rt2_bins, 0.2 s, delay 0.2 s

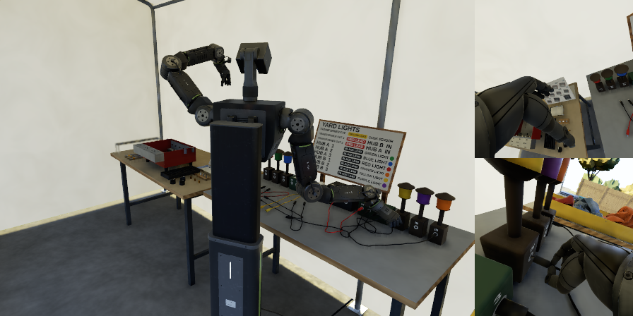R 290 -630 854, 30 -30 -91, -54 -83 9, 0, tips 15 30 91, 16 44 92, 6 37 55, -8 35 49, -18 34 44. L 480 305 1465, 0 0 -100, -100 0 0, 81, tips 13 10 103, 18 -89 104, 3 -90 105, -11 -90 102, -24 -88 86. Base. Camera -1211 -461 1570, 89 37 -28, 38 -92 0

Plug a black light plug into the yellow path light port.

0 128 128 129 128 128 128 254 128 128 128 128 128 128 128 128 127 128 128 128 128 128 128 128 128 128 128 128 128 0 128 128 128 128 128 128 128 128 128 128 128 128 128 128 128 128 128 128
